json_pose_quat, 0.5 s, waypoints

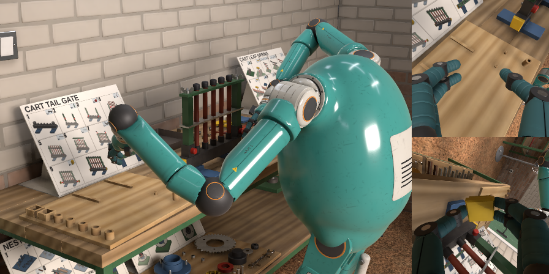R 292 9 978, -2 81 -58, -42 52 74, 34, tips 0 -26 145, 12 26 147, -12 26 146. L 418 408 1001, 45 -58 -68, -80 -60 -2, 60, tips 0 39 145, 12 -38 146, -12 -38 146. Base. Camera -713 1561 1523, 58 -77 -28, -80 -60 -1
{"right": {"position": [0.292, 0.009, 0.978], "rotation": [0.089, -0.194, 0.868, 0.448], "gripper": 0.034, "thumb": [0.000, -0.026, 0.145], "index": [0.012, 0.026, 0.147], "middle": [-0.012, 0.026, 0.146]}, "left": {"position": [0.418, 0.408, 1.001], "rotation": [0.173, 0.818, -0.414, 0.360], "gripper": 0.060, "thumb": [0.000, 0.039, 0.145], "index": [0.012, -0.038, 0.146], "middle": [-0.012, -0.038, 0.146]}, "base": [0.000, 0.000, 0.000]}

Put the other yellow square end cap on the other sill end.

{"right": {"position": [0.300, -0.104, 0.972], "rotation": [-0.052, 0.049, 0.826, 0.559], "gripper": 0.020, "thumb": [0.000, -0.007, 0.139], "index": [0.012, 0.010, 0.142], "middle": [-0.012, 0.011, 0.142]}, "left": {"position": [0.417, 0.408, 1.001], "rotation": [0.172, 0.818, -0.414, 0.360], "middle": [-0.012, -0.037, 0.146]}}
